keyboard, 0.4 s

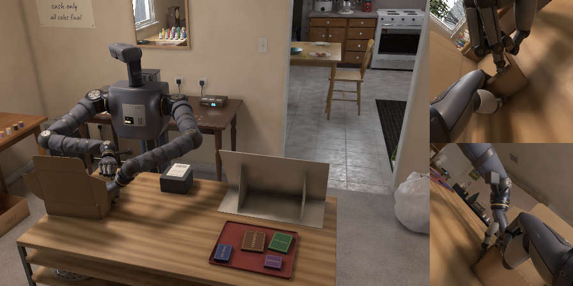R -459 859 1416, 9 71 -70, 26 -70 -67, 0, tips 21 44 80, 17 49 125, 6 43 74, -10 41 66, -22 39 60. L -458 929 1359, -6 100 -2, 98 5 -18, 4, tips 15 -46 123, 21 -64 124, 4 -65 124, -12 -65 121, -27 -67 109. Base. Camera 945, -1 43 90, 100 3 0

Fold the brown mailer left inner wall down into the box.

R> a1 f19 w2 L> x4 thumb 1 0 1 middle 0 1 -1
